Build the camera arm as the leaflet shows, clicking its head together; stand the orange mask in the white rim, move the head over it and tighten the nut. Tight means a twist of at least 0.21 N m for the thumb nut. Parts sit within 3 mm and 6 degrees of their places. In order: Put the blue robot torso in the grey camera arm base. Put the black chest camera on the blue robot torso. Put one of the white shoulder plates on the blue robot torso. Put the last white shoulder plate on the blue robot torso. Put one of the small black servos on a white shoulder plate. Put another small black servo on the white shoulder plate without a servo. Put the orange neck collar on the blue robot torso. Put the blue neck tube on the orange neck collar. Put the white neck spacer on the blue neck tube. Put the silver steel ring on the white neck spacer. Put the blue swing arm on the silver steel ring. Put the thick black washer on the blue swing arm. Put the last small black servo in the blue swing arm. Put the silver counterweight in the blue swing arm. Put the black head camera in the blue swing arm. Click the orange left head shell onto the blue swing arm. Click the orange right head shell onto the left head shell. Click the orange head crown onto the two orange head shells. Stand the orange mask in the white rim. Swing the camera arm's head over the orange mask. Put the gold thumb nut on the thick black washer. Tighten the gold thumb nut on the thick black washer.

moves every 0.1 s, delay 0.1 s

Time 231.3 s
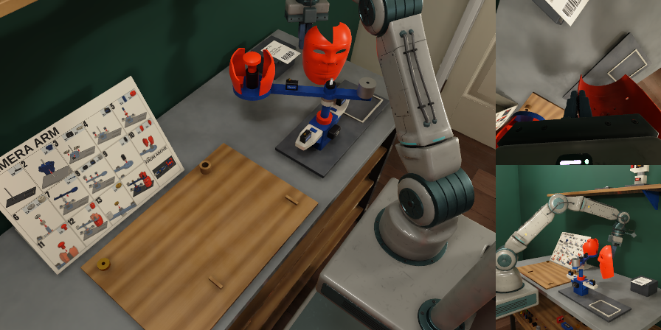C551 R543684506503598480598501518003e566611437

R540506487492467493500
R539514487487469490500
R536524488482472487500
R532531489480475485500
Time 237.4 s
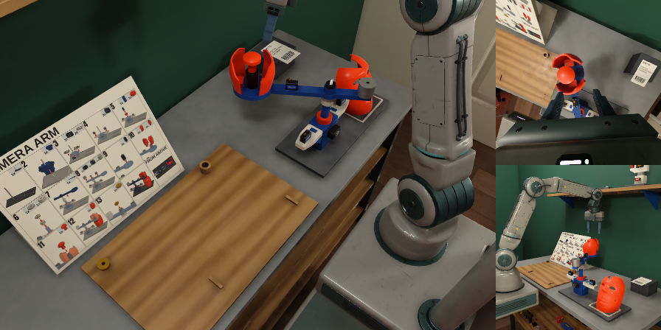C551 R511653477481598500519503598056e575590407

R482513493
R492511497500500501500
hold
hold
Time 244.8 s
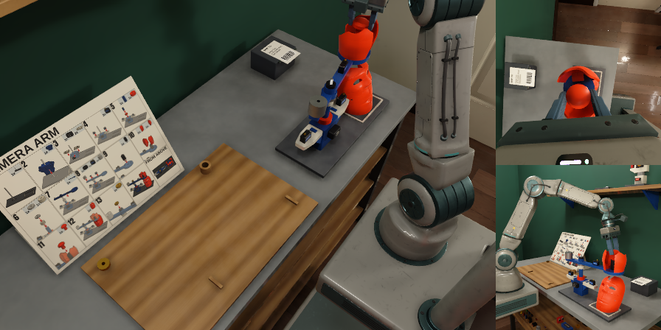C551 R580669510513597523587500450045e579592412

R514500491499509500500
R511500493499508499500
R510500493500507499500
R508500494500505500500
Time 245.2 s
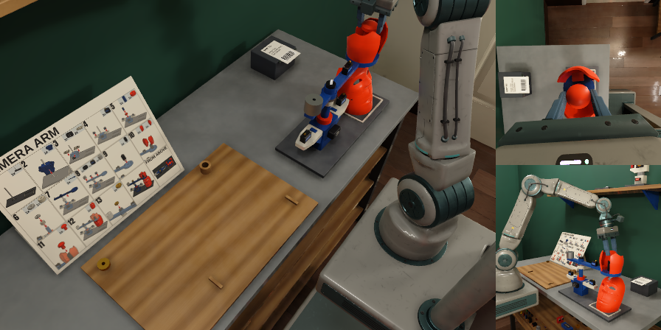C551 R585669507515597521580500440045e580590410

R506500496500503500500
R503501498500502500500
hold
R500500500
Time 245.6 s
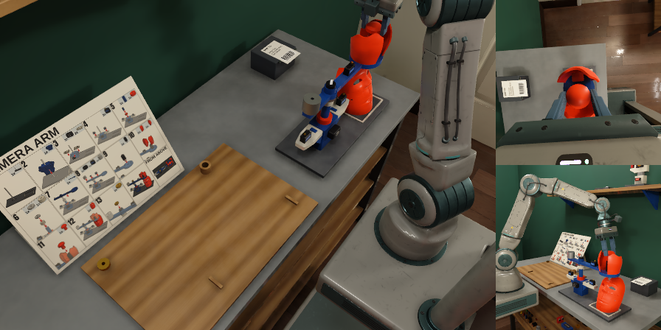C551 R587669505516597521577501437045e580590408

hold
R500500500499500500510
hold
R500500500500500500500
hold
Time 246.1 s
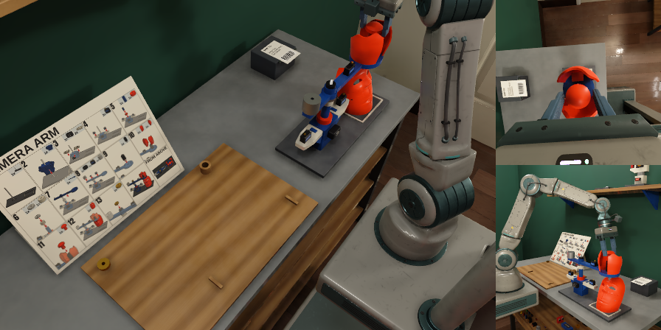C551 R587669505516597520577500437055e580590409

hold
hold
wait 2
R499490498
R496480494500499500500
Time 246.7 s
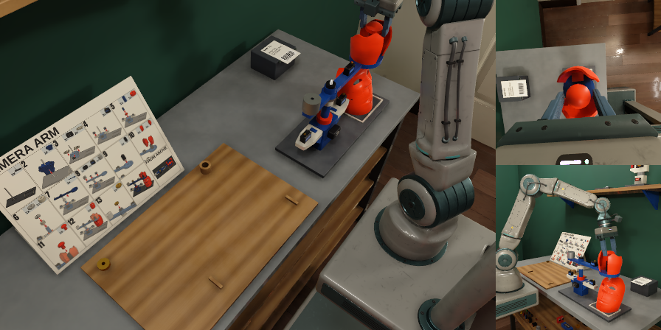C551 R587669505516597520577500437055e580590409

R488469487500497500500
R478466480499495499500
R467478472497491499500
R460495466496488498484
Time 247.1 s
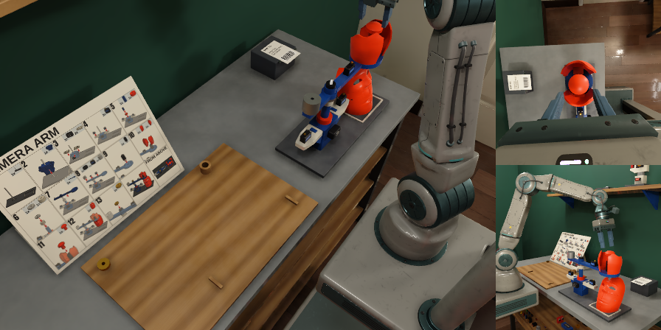C551 R583658500516597520580500440055e582587402

R457510464496486498500
R456515465496486498500
R456518465496485499500
R456518465496485499500
